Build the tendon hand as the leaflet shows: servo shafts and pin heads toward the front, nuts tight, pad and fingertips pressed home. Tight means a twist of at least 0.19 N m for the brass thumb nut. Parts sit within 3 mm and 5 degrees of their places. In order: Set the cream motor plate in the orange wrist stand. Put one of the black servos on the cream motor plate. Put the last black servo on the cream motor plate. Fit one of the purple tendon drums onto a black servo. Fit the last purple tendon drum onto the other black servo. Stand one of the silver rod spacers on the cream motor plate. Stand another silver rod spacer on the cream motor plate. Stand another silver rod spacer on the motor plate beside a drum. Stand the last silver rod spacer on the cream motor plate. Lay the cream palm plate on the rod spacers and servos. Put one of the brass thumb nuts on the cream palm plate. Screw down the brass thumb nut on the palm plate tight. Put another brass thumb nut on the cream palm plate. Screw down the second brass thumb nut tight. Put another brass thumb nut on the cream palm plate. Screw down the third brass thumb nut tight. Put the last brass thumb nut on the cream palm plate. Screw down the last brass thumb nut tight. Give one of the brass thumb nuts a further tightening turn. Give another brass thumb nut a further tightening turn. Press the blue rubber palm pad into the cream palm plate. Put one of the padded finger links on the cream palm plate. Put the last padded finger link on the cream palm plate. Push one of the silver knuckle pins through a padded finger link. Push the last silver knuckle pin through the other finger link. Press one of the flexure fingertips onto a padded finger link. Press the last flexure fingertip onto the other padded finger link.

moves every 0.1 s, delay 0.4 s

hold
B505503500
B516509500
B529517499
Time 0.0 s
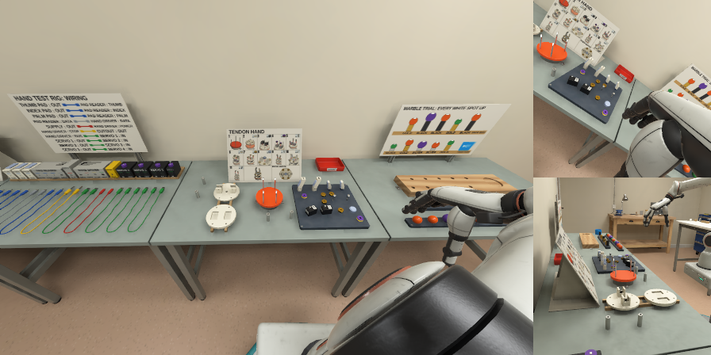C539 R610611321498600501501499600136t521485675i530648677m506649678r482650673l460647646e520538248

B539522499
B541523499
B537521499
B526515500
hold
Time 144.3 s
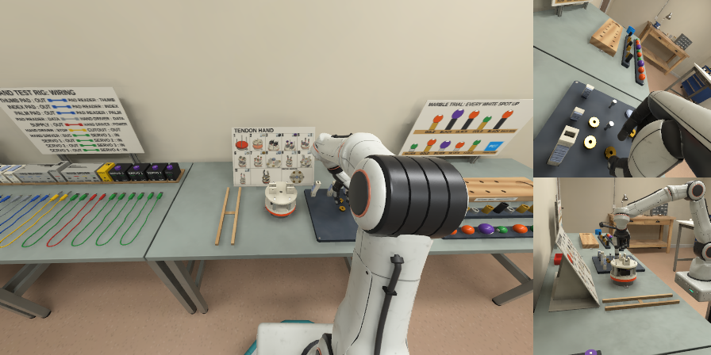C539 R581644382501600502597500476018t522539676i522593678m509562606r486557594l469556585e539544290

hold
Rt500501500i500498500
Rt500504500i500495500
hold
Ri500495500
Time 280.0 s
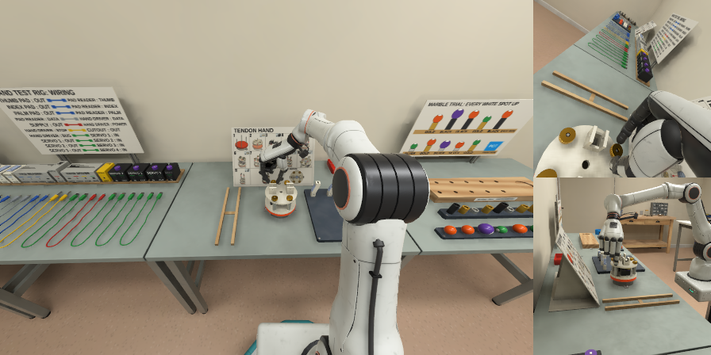C539 R506628401499600499402499522013t517540678i522585677m509562606r486557594l470555585e536547297

Rt505514497
Rt503515497
R494498497t502515496
R490498494t501516496
R498498495t501517496
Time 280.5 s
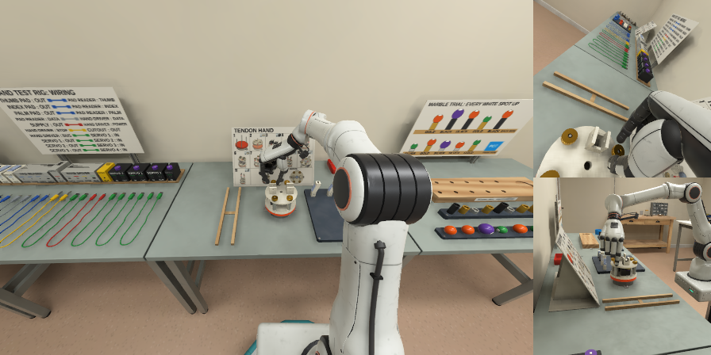C539 R505628401499600498402499522014t522540678i522587678m509562606r486557594l470555585e536547296

R514498499t498518496
R517499505t496514496
R510499510t494508497
R507499512t492504498
R510498512t491503499i500495499
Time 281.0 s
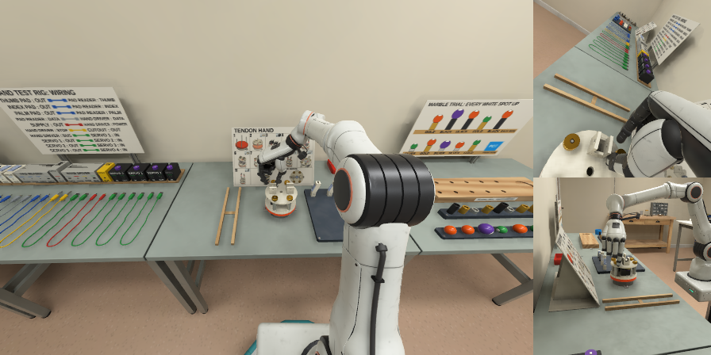C539 R505628399499600498402499522006t527548676i522587678m509562606r486557594l470555585e536546295

R501499508t491503499
R487500501t497498501i500491498
R484499494t501493502i500493498
R491499487t504495501i500499499
R493500485t507499500i499502500
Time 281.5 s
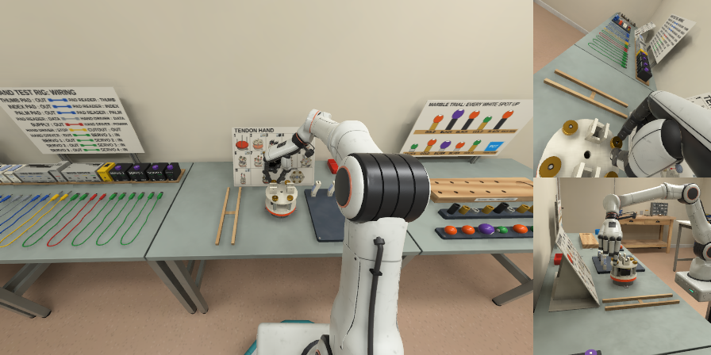C539 R510628403498600498402499522002t521554674i522593679m509562606r486557594l470555585e538548299

R491500486t510502500
R499499491t509506500
R513499496t506510499i500502501
R517498503t502508499
R510498509t499502499
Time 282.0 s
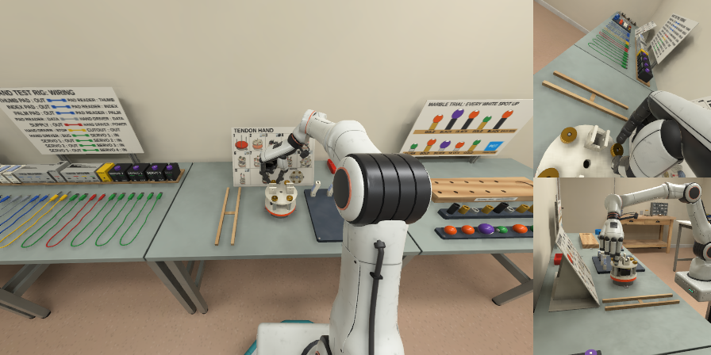C539 R505628400499600499402499522014t517539677i522585677m509562606r486557594l470555585e536546295

R507499511t497499500
R510500509t497498500i500495498
R502500506i500494498
R487500502t499499500i500491498
R483499495i500492498
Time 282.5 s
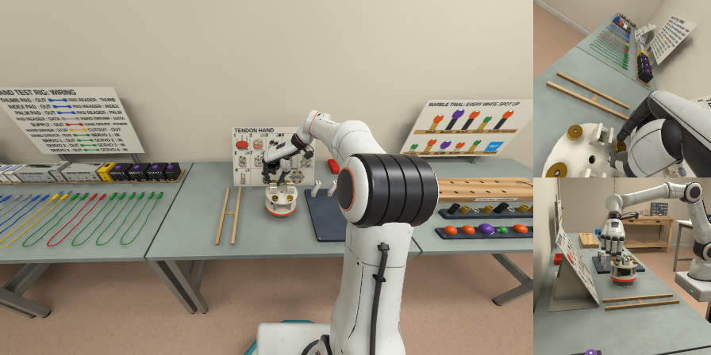C539 R509627401498600498402499522008t524548676i522591679m509562606r486557594l470555585e537547297

R491499489i500497500
R494500487i500501500
R491500489t504507499i500503501
R499499492t504509499
R513498496t503511498
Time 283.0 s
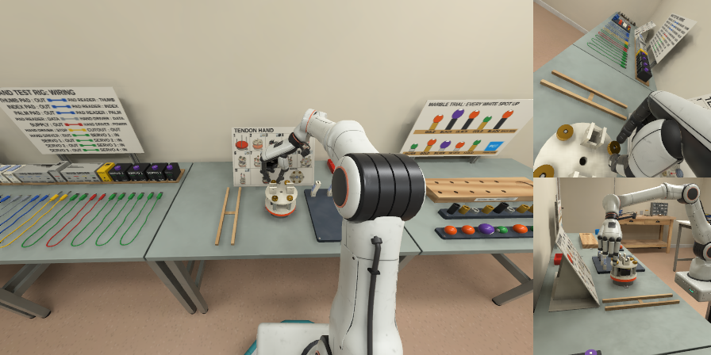C539 R506628403499600498402499522011t520541677i522585677m509562606r486557594l470555585e536548298

R516498503t501510498
R509499509t500503499
R506500511t499498500
R509500510t498497501i499496499
R502499507t498497500i499494498
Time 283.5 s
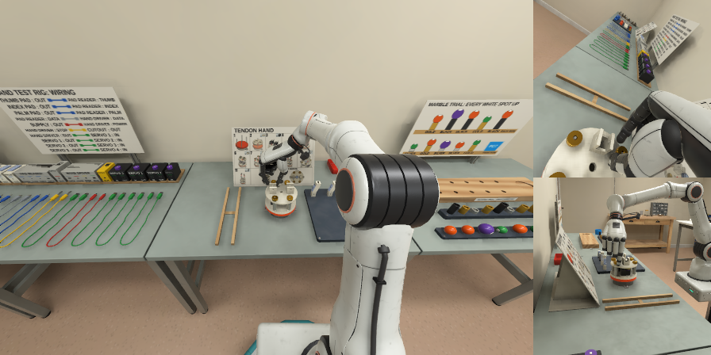C539 R508627399499600499402499522006t523548676i522588678m509562606r486557594l470555585e537546295

R488499502t499498500i500492498
R484499495
R492499488i500499500
R494499485t503505500i500502501
R490499487t505507499
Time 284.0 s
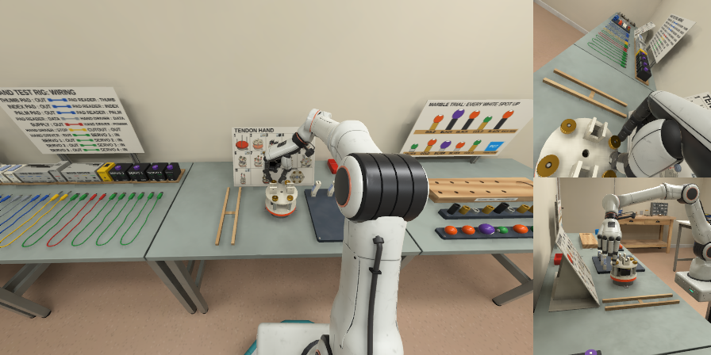C539 R509628404498600498402499522008t521546676i522588678m509562606r486557594l470555585e537548299

R498499493t505509499
R514500498t503512498
R517499504t501510498
R509499509
R506499511t498498500
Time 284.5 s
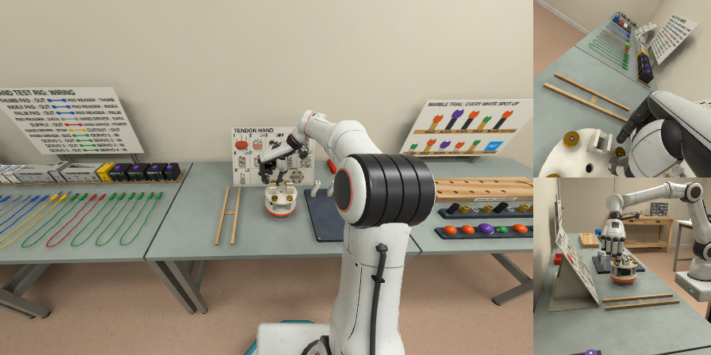C539 R504627399499600499402499522015t520538678i522587678m509562606r486557594l470555585e536546295

R510499510i499496498
R502500506t497498500i500495498
R488500502i500493498
R484499495i501494498
R491499488i500499500
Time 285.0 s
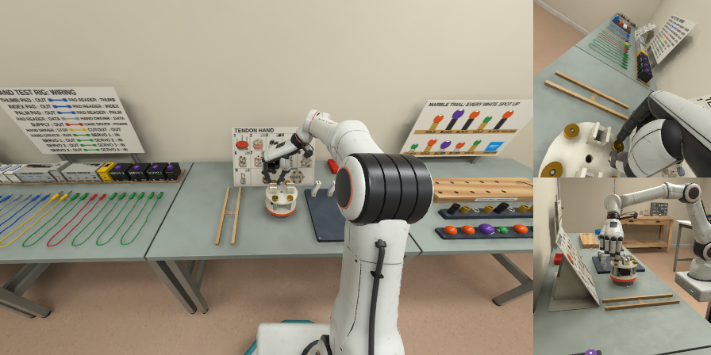C539 R509627402498600498402499522008t523548676i522591679m509562606r486557594l470555585e538548298

R496499488t503504500i500501501
Rt506506499
Rt506508499i500501500
Rt505510498
Rt504511498
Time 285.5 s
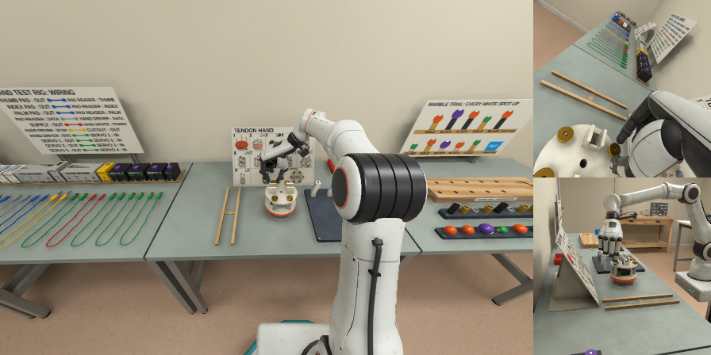C539 R506627401499600499402499522012t517540677i522585677m509562606r486557594l470555585e536547296

Rt503512498
Rt502513497
Rt501513497
R494499496t501514497
R490499492t501514497
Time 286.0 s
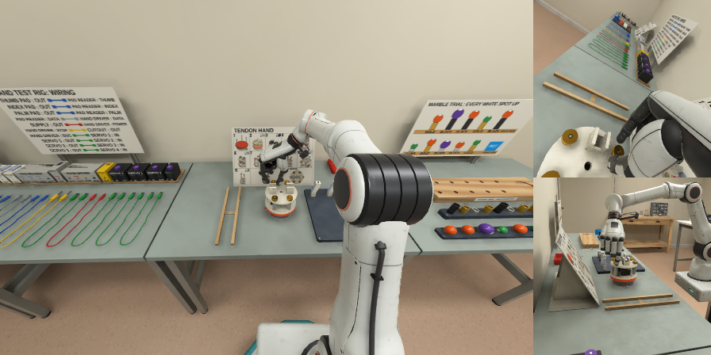C539 R506627401499600498402499522013t522540678i522586678m509562606r486557594l470555585e536547296

R498498492t500515496
R513498496t499516496
R518499504t497511497
R511500510t496503499
R507501513t495499500
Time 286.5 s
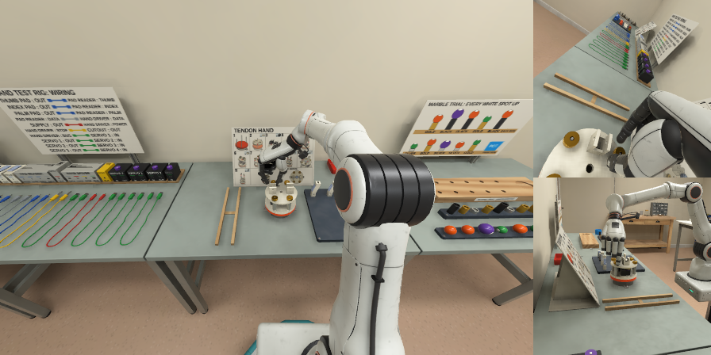C539 R504628399499600498402499522009t525544677i522586678m509562606r486557594l470555585e536546294

R510501513t494498500
R503501509t493498500i499494499
R489502504t497496501i500491499
R485500496t500494502i500492499
R491499489t502496501i500498499
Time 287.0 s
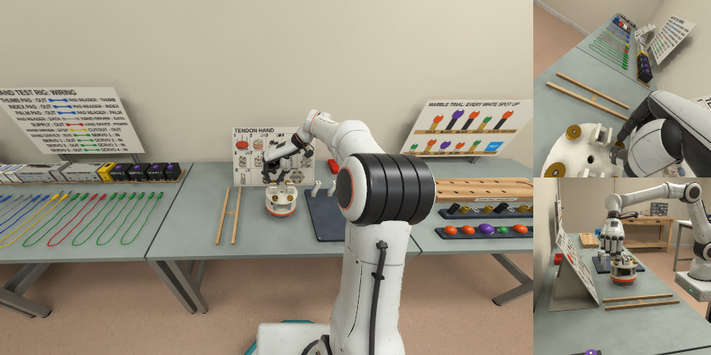C539 R509627401498600498402499522002t526553675i522592679m509562606r486557594l470555585e537547297

R493500486t505500501i500502500
R491501487t507502500
R499501492t508506499
R513501497t506510498
R516500504t503509498
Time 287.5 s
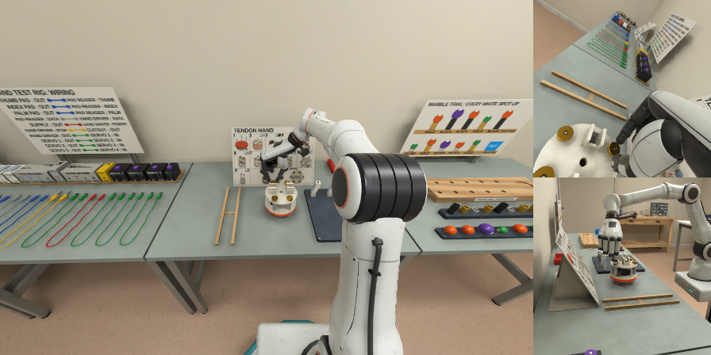C539 R506627401499600499402499522010t516542677i522584678m509562606r486557594l470555585e536547296

R509499510t499503499
R506500512t497499500
R509499509i500496499
R501498506t498498501i500495499
R487498503i500494498
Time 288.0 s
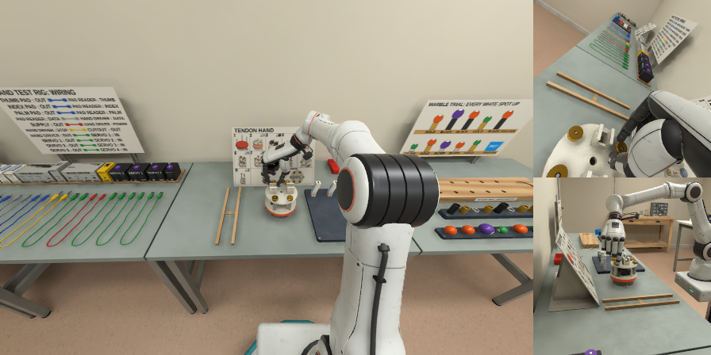C539 R508628400498600498402498522007t525547676i522590679m509562606r486557594l470555585e537546295

R483499496i500495498
R491500488i499500500
R494500484t502505499
R491500486t505507499
R499499491t506510498i500501500
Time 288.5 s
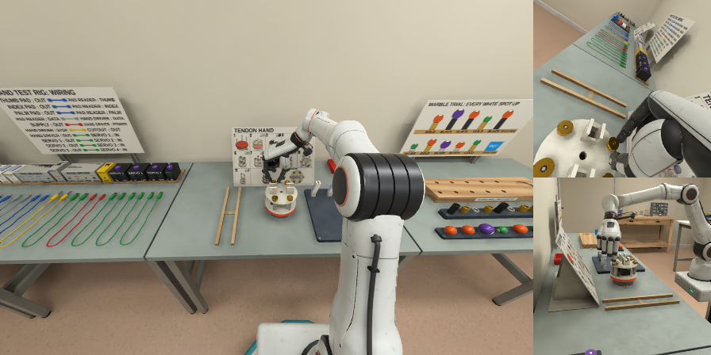C539 R506628404499600498402499522010t521543677i522586678m509562606r486557594l470555585e536548299

R514498497t504512497
R517498503t502511497
R509499509
R506500511t499499501
R509500510t498498501i500496499
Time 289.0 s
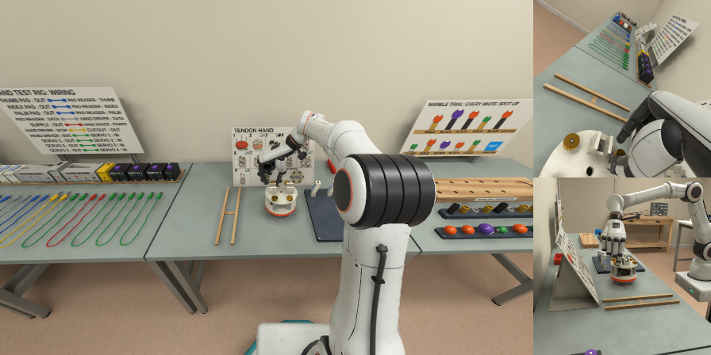C539 R504628399499600499402499522013t521540678i522587678m509562606r486557594l470555585e536546295

R501500506t497498501i500495499
R488500503i500494499
R485499495t499498500i500495499
R491499488i500499500
R493499485t503505499i500501500
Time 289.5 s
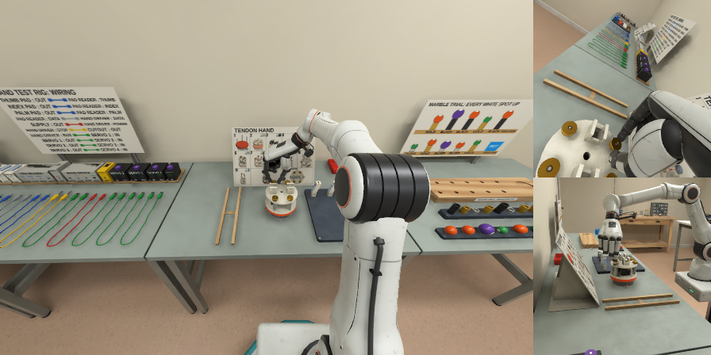C539 R510628403498600498402499522008t523548676i522591679m509562606r486557594l470555585e538548298

R490500486t505507499
R498499490t506510498
R513499495t504513497
R518499502i500501500
R511500508t500504499
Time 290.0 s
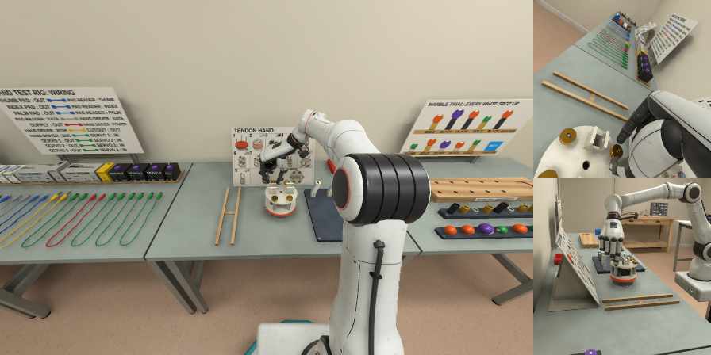C539 R505628401499600499402499522014t517538678i522586678m509562606r486557594l470555585e536547296

R507500511t498498501
R509500511t497496501
R504500508t497497501i499495499
R494501504t499498501i500492499
R491500501i500492499
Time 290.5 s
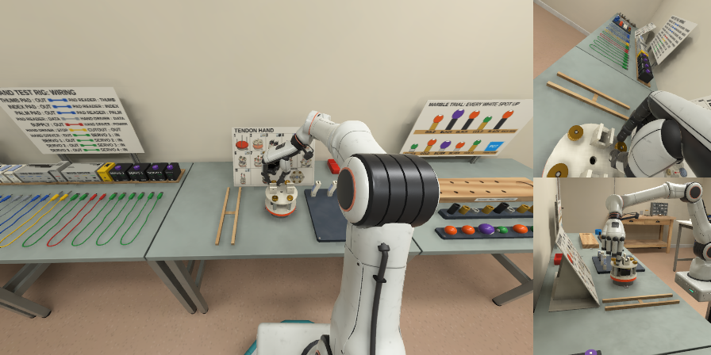C539 R508628400498600498402498522005t524550675i522590678m509562606r486557594l470555585e537546296

Ri500497500
Ri500501500
Ri500502500
hold
Rm500499499
